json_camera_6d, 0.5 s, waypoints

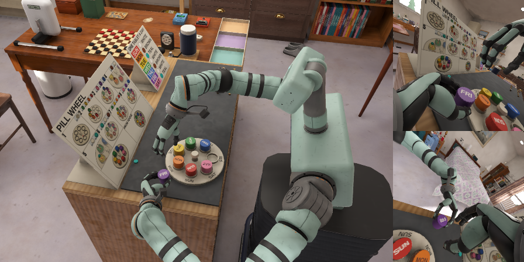R -88 54 953, 0 69 73, -69 52 -50, 45, tips 13 11 104, 18 68 105, 3 68 105. L -109 152 983, 55 -30 78, 82 34 -46, 31, tips 12 -17 104, 18 -60 105, 3 -61 105. Camera 881, 1 -70 -72
{"right": {"position": [-0.088, 0.054, 0.953], "rotation": [0.723, 0.502, -0.475, -0.691, 0.524, -0.498], "gripper": 0.045, "thumb": [0.013, 0.011, 0.104], "index": [0.018, 0.068, 0.105], "middle": [0.003, 0.068, 0.105]}, "left": {"position": [-0.109, 0.152, 0.983], "rotation": [0.130, -0.892, -0.433, 0.822, 0.341, -0.456], "gripper": 0.031, "thumb": [0.012, -0.017, 0.104], "index": [0.018, -0.060, 0.105], "middle": [0.003, -0.061, 0.105]}}

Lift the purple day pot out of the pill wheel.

{"right": {"position": [-0.109, 0.119, 0.948], "rotation": [0.778, 0.459, -0.428, -0.628, 0.554, -0.547], "gripper": 0.045, "thumb": [0.013, 0.011, 0.105], "index": [0.018, 0.068, 0.105], "middle": [0.003, 0.069, 0.105]}, "left": {"position": [-0.114, 0.159, 0.985], "rotation": [0.120, -0.883, -0.454, 0.816, 0.348, -0.462], "gripper": 0.016, "thumb": [0.014, -0.036, 0.100], "index": [0.018, -0.048, 0.102], "middle": [0.003, -0.054, 0.103]}}
